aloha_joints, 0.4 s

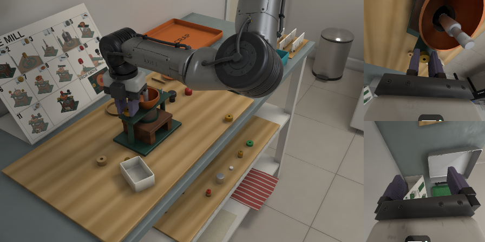R joints 49 24 -36 87 46 -115 35, 583 -213 1225, 0 0 -100, 0 100 0, 94. L joints 42 19 -99 110 39 -85 109, 258 2 993, -1 0 -100, -21 98 0, 22. Torso joints 633. Base. Camera 829 525 1526, -68 -42 -60, -53 85 0
[0.731, 0.324, -1.724, 1.916, 0.686, -1.491, 1.909, 0.24, 0.853, 0.413, -0.626, 1.521, 0.809, -2.010, 0.606, 1.00, 0.633, 0.000, 0.000, 0.000]

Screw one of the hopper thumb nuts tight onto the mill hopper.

[0.768, 0.314, -1.774, 1.899, 0.704, -1.451, 1.738, 0.15, 0.854, 0.413, -0.626, 1.520, 0.809, -2.010, 0.605, 1.00, 0.633, 0.000, 0.000, 0.000]
